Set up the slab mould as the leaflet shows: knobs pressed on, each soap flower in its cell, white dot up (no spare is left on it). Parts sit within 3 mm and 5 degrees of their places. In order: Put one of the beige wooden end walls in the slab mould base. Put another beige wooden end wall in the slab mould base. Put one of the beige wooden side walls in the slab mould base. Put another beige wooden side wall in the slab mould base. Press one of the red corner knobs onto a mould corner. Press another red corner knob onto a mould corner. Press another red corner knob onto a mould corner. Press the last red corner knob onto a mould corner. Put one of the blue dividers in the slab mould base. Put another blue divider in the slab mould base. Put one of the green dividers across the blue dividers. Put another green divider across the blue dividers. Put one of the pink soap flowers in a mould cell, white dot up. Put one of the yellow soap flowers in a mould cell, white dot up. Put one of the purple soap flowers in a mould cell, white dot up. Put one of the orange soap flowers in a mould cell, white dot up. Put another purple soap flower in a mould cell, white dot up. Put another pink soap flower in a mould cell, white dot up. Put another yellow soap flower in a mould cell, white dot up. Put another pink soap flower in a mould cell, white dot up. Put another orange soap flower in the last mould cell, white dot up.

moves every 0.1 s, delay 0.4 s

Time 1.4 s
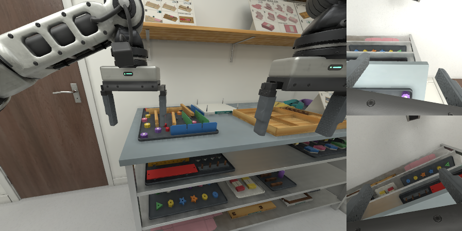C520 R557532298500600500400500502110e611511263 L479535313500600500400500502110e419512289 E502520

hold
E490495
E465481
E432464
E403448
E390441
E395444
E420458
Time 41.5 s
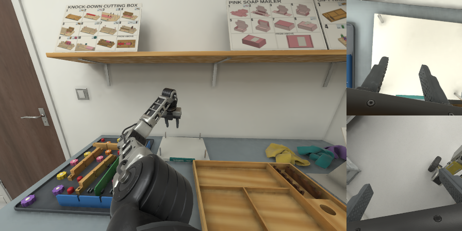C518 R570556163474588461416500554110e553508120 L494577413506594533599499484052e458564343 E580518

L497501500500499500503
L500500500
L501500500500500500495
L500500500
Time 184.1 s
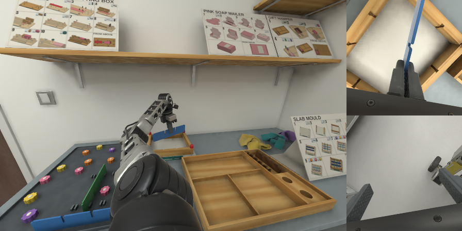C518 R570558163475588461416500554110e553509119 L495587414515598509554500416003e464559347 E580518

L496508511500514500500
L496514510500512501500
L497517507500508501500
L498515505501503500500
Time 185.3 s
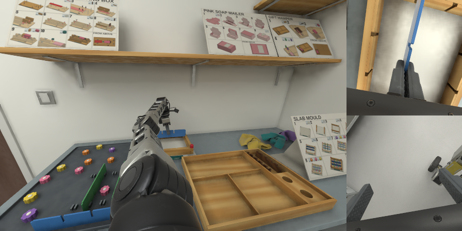C518 R570557163474588461416500554110e553509119 L491595423517599503515500401003e474553351 E580518

L500503501
L500503500
L500503499
L500503500
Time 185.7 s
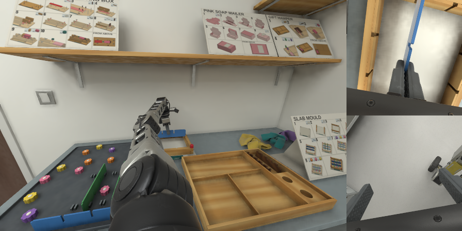C518 R570557163474588461416500554110e553509119 L491595424517599503515500401003e474552351 E580518

L500504500
L500504500
L499504500
hold
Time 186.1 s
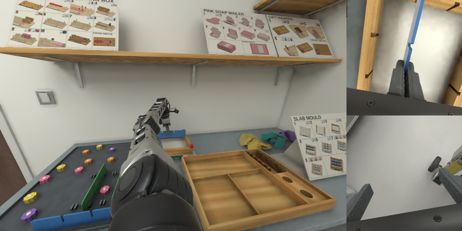C518 R570557163474588461416500554110e553509119 L491596424517599503515500401003e474553351 E580518

L500501500
hold
hold
L500502500
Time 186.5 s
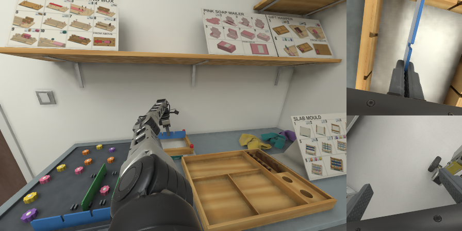C518 R570557163474588461416500554110e553509119 L491598424517599503515500401003e474553351 E580518

L500505500
L500507500
L500507500
L500507500
L500507500
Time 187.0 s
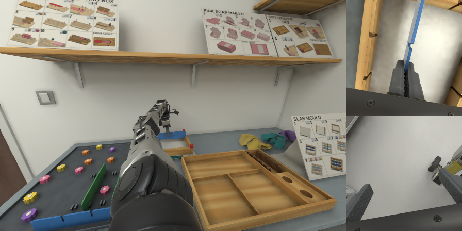C518 R570557163474588461416500554110e553509119 L491599424517599503515500401003e474553351 E580518

L500507500
L500506500
L500505500
L500504500
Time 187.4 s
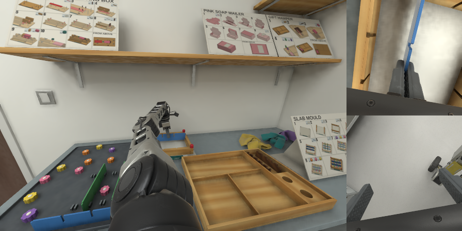C518 R570557163474588461416500554110e553509119 L491602424517599503515500401003e473554351 E580518

L500503500
L500502500
L500501500
L500501500
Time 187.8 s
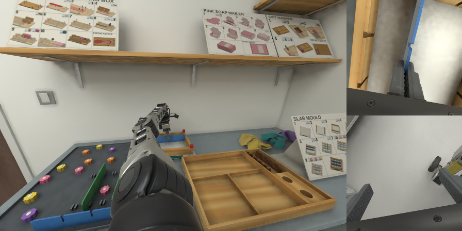C518 R570557163474588461416500554110e553509119 L491605424517599503515500401003e473555351 E580518

hold
hold
L500501500499500500517
hold
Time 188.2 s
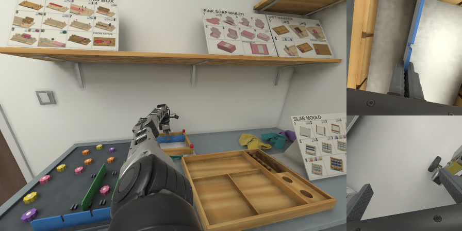C518 R570557163474588461416500554110e553509120 L491606424517599503515500401003e473555351 E580518

L500501500
hold
hold
hold
R500498500 L500498500
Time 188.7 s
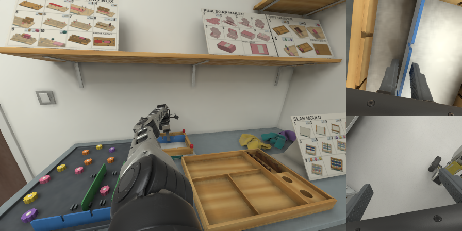C518 R570557163474588461416500554110e553509119 L491606424517599502515500401020e474555351 E580518

R500492500e500492500 L500491500e498492499
R500483500e500483500 L500483500e498484499
R500477500e500478500 L500477500e499479500
R500475500e500478500 L500475500e499479500
R500477500e500479500 L500477500e499479500
R500480500e500480500 L500480500e499480500
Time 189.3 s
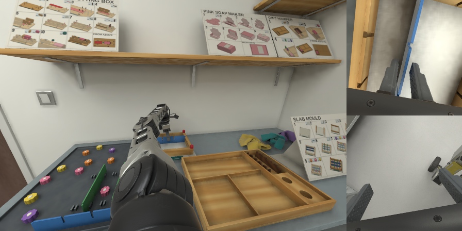C518 R570556163475588461416500554110e553508120 L491605424517599502515500401020e474555351 E580518

R500482500e500481500 L500482500e499482500
R500484500e501482500 L500484500e499483500
R500490500e502485499 L500490500e499486499
hold
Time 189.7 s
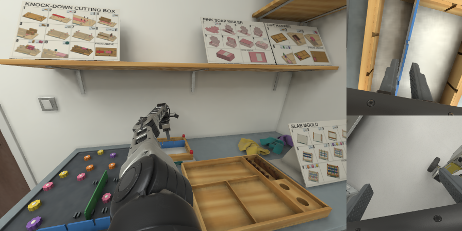C518 R571555163475588461416500554110e553508120 L491604424517599502515500401020e474554351 E580518

hold
hold
hold
hold
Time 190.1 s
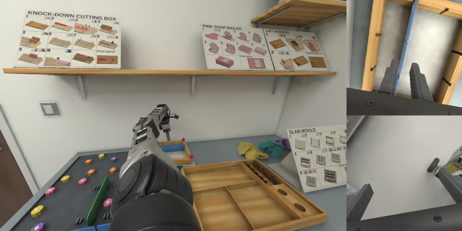C518 R571558163474588461416499554110e553509119 L491606424517599502515500401020e473555351 E580518

B499500505
B499500519
L498500500 B500500537
R500500501 B501500551
B500500555
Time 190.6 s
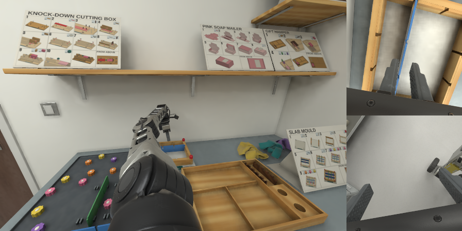C518 R570557163474588461416500554110e553509120 L491606424517599502515500401020e473555351 E580518

L500500500 B500500550
B500500537
B500500518
L502500500
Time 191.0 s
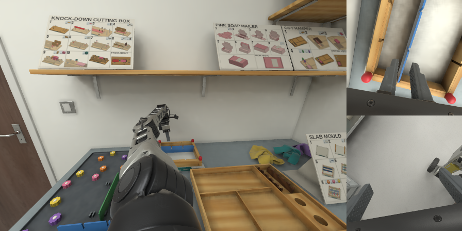C518 R571557163474588461416500554110e553509120 L491606424517599502515500401020e473555351 E580518

R500500499 L502499500
hold
L500500500
hold
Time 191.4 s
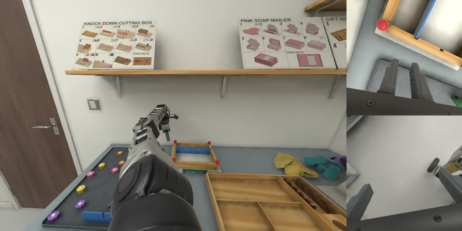C518 R571557163474588461416500554110e553509120 L491606424517599502515500401020e474555351 E580518

hold
L496501490500501500493
L492502479
L485503470500501500500
L483502464500502500500
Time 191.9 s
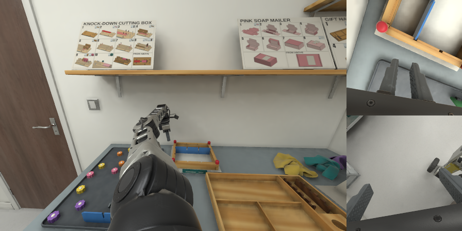C518 R571557163474588461416500554110e553509119 L491606424517599502515500401020e474555351 E580518

L482502461500503500500
L483503459
L483504458499502500500
L482504458499503500500
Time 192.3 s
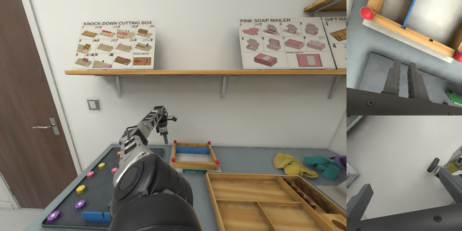C518 R571557163474588461416500554110e553509119 L486607412517599502512500401013e458566342 E580518

L482504459499503499500
L482504459499503499500
L482504459499503500500
L482504458499503500500e484513464
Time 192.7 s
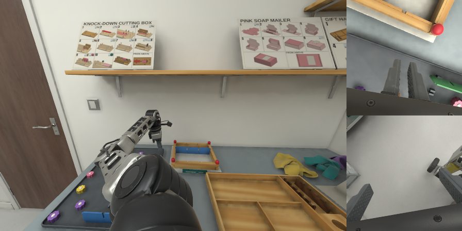C518 R571557163474588461416500554110e553509120 L478608394516599502509501400013e444575328 E580518

L483504459499503499500
L483504459499503499500
L483503459499503500500
L483503459499503500500
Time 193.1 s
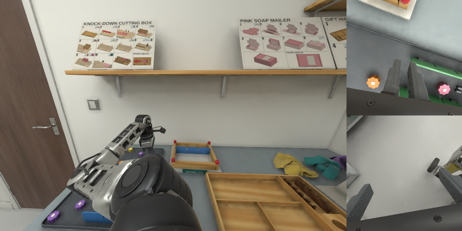C518 R571557163474588461416500554110e553509120 L469610373517599502505501400013e435580312 E580518

L483504459
L482505460499502500500e497505457
L482505460499503500500e499504457
L483505460e501502455
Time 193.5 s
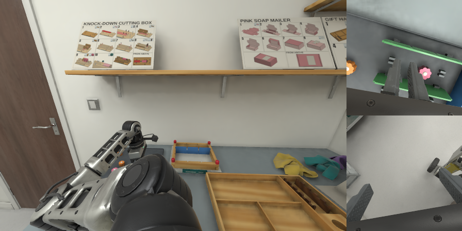C518 R571557163474588461416500554110e553509120 L463611357517599501501501400013e430583294 E580518

L484507459
L484509460500501500500
L485509464
L487508470
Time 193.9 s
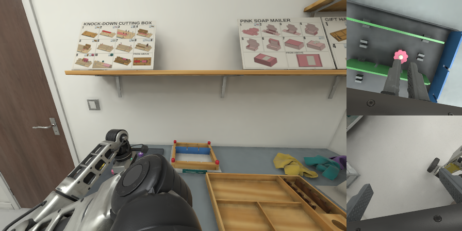C518 R571557163474588461416500554110e553509119 L455613340517599500498501400013e429584274 E580518

L490507477
L492506483499500500500
L496503491
hold
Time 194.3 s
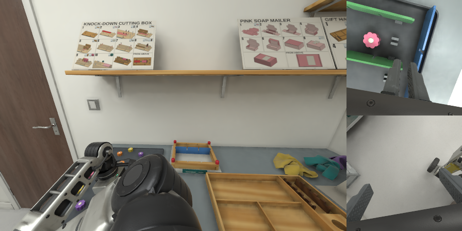C518 R571557163475588461416500554110e553509120 L449617324517599500497501400013e433583255 E580518

hold
L500508500e504506500
L500515500
L501519500
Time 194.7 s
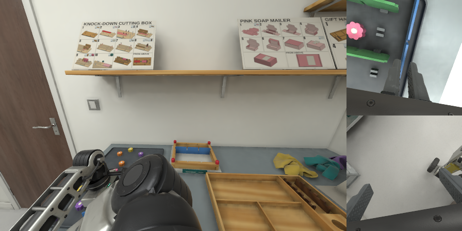C518 R571557163474588461416500554110e553509120 L447618319517599500497500400013e435583250 E580518

L500519501
L500516501
L500513500e501500498
L500507500
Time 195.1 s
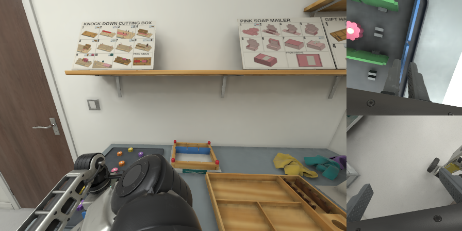C518 R571557163474588461416500554110e553509119 L447623319517599500497500400013e437585249 E580518

L500502500
hold
hold
L500500500500500500487
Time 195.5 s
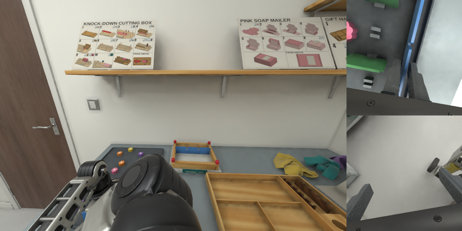C518 R571557163474588461416500554110e553509119 L447629319517599499497500400013e438586248 E580518

hold
hold
hold
hold
hold
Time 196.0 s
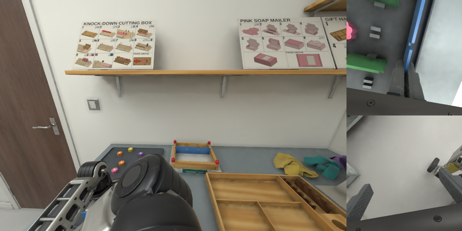C518 R571557163474588461416500554110e553509119 L447629319517599500497500400003e438586248 E580518

L500488500
L500475500
L500464500
L504460503
L515468514
L526480525
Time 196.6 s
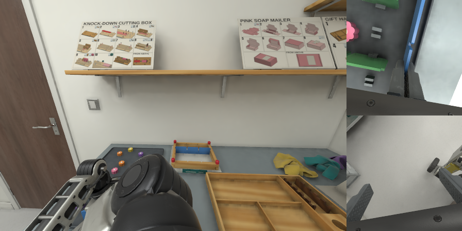C518 R571557163474588461416500554110e553509119 L447624319517599500497500400003e436584249 E580518

L532489531e489506546
L533494532e494508549
L534495533
L534494533
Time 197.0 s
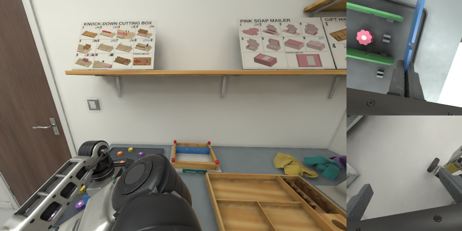C518 R571557163474588461416500554110e553509119 L455609327517599499497500400003e430579259 E580518

L534494533
L533495533
L533495533
L533495533
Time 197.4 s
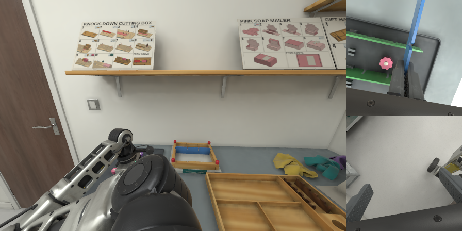C518 R571557163475588461416500554110e553509119 L468608340517599499497500400003e427582281 E580518

L534496533
L535498533e520498543
L534499532501501500500
L533499532
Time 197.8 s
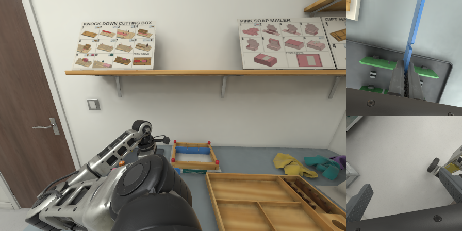C518 R571557163474588461416500554110e553509119 L482605354517599499497500400003e431580304 E580518

L534499533
L534500534500501499500
L534499534
L533499533
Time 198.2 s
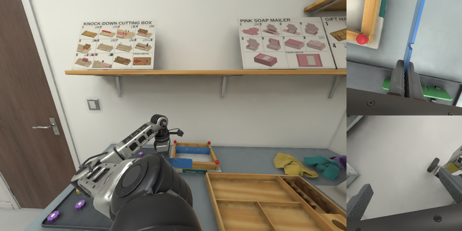C518 R571557163474588461416500554110e553509119 L497605369516599499496500400003e440577322 E580518

L534499532501501500500
L534499532
L535499533
L534501532
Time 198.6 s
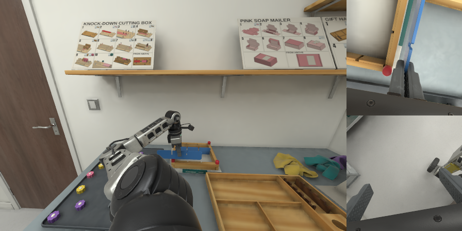C518 R571557163475588461416500554110e553509119 L512605384517599498495499400003e453571337 E580518

L527510526
L518520518
L509523510
L504519504
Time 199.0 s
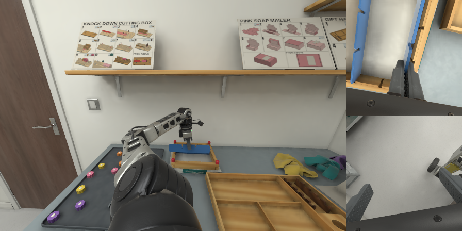C518 R571557163475588461416500554110e553509119 L528605399516599499495500400003e468561348 E580518

L501511501
hold
hold
L500501499500501500500
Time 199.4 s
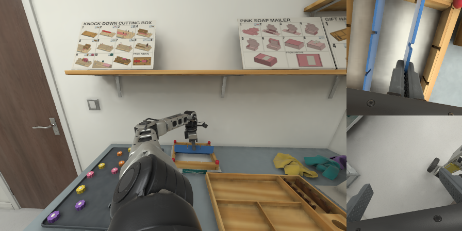C518 R571557163475588461416500554110e553509119 L532614403517599499495500400003e474557351 E580518

L500502499
L500503500
L500503500
L500503500
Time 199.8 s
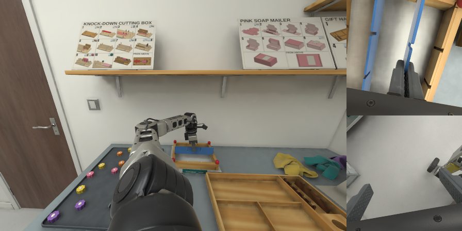C518 R571557163474588461416500554110e553509119 L532614403517599499494500400003e474557351 E580518

L500503500
L500503500
L500503500
L500503500
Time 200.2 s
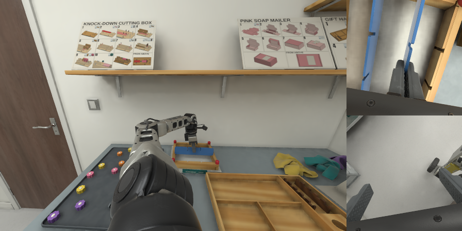C518 R571557163474588461416500554110e553509119 L532615403517599499494500400003e474557351 E580518

L500504500
L500504499
L500505499
L500506500
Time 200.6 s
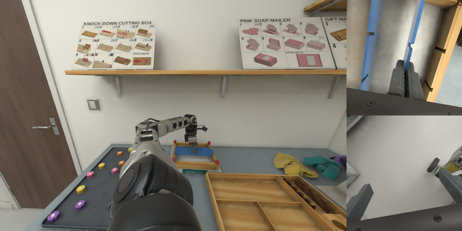C518 R571557163474588461416500554110e553509119 L532617403517599499494500400003e474557351 E580518

L500507501
L500507500
L500507500
L500508500
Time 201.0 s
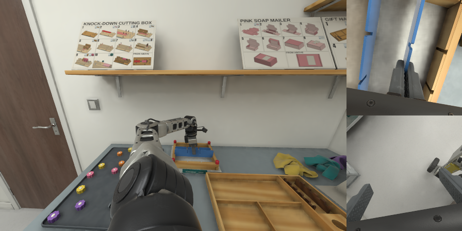C518 R571557163474588461416500554110e553509119 L532620403517599499494500400003e474557351 E580518

L500507500
L500506500
L500505500
L500503500
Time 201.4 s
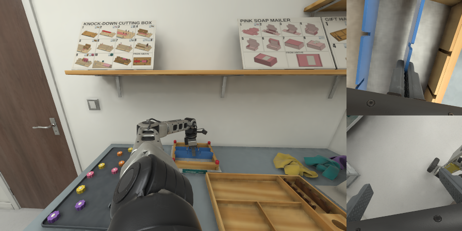C518 R571557163474588461416500554110e553509119 L532622403517599499494500400003e475557351 E580518

L500502500
L500502500
L499503500
hold
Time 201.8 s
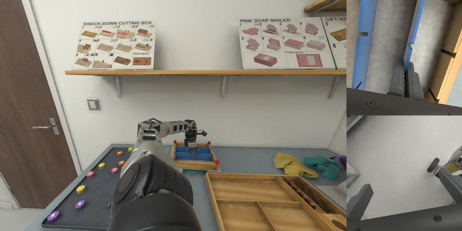C518 R571557163474588461416500554110e553509119 L532625403517599499494500400003e476556351 E580518

hold
L500503500500500500517
hold
hold
L500500500
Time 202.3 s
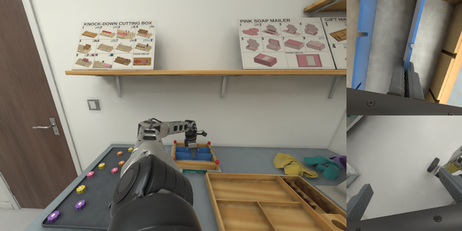C518 R571557163475588461416500554110e553509120 L532625403517599499494500400003e476556352 E580518

hold
hold
hold
L500489500
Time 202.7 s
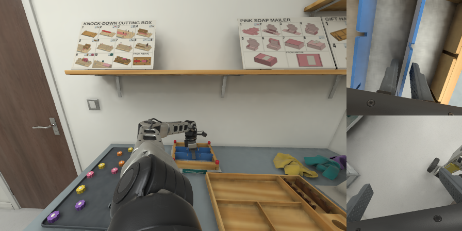C518 R571557163474588461416500554110e553509119 L532626403517599499494500400020e476556351 E580518

L499476499
L496467496500497500500
L492466493499493500500
L485477489499488500500
L480491485500484500500
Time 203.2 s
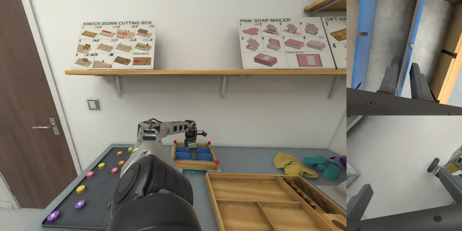C518 R571557163474588461416500554110e553509119 L532622403517599499494500400020e474557351 E580518

L477498483500482500500
L477500482500482500500e477523483
L478500482500482501500
L478500483500482501500
